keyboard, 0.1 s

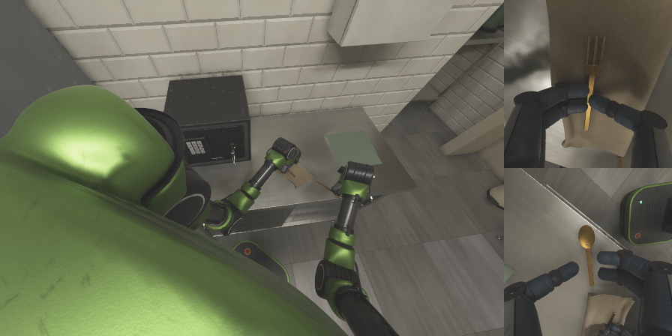R 395 718 324, -1 100 -1, -64 -2 -77, 22, tips 0 -20 130, 12 19 131, -12 19 130. L 182 765 450, -1 100 -1, 81 2 58, 0, tips 0 9 128, 12 -7 131, -12 -7 131. Camera 1670, 0 86 51, 100 0 0

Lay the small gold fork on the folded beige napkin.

L> thumb 0 1 0 index 0 -3 1 middle 0 -3 1
